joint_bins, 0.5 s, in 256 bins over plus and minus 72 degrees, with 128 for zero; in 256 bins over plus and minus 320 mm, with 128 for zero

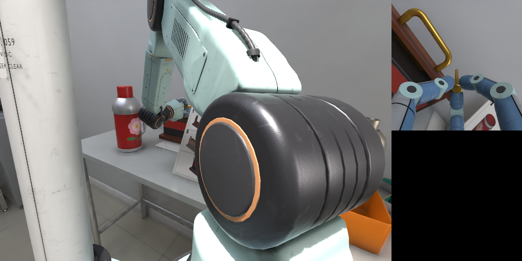R joints -41 48 99 54 -71 38, 625 307 1067, 99 -16 -5, -12 -88 45, 9, tips 0 -12 146, 11 6 146, -11 6 146. Torso joints 315. Base. Camera -174 32 1238, 91 25 -32, 27 -96 3

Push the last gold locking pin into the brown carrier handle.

132 140 125 129 118 130 0 128 128 128 128 128 128 128 128 128 128 128 128 128
